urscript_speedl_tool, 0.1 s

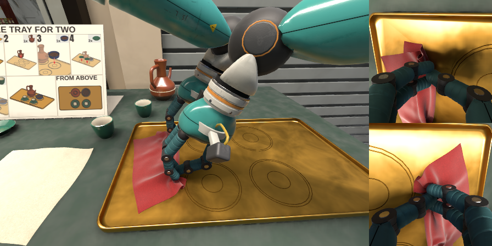R -12 228 197, -43 90 -3, -90 -44 -5, 0, tips 0 -1 141, 12 3 144, -12 4 144. L -18 229 325, -43 90 -3, 90 43 5, 0, tips 0 3 141, 12 -4 143, -12 -5 144. Base. Head 14 32. Camera 257, 0 53 85, 100 0 0

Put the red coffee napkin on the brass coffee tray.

speedl(in_tool([0.002, 0.009, -0.055, 0.18, 0.01, 0.01]), a=5) # right
rq_move(227) # right
set_thumb([0.000, 0.000, 0.000]) # right
set_index([0.000, 0.000, 0.000]) # right
set_middle([0.000, 0.000, 0.000]) # right
speedl(in_tool([-0.002, -0.008, -0.058, -0.18, 0.00, 0.01]), a=5) # left
rq_move(216) # left
set_thumb([0.000, 0.000, 0.000]) # left
set_index([0.000, -0.010, 0.002]) # left
set_middle([0.000, -0.010, 0.001]) # left
set_base([0.000, 0.000, 0.00])
set_head([0.00, 0.00])
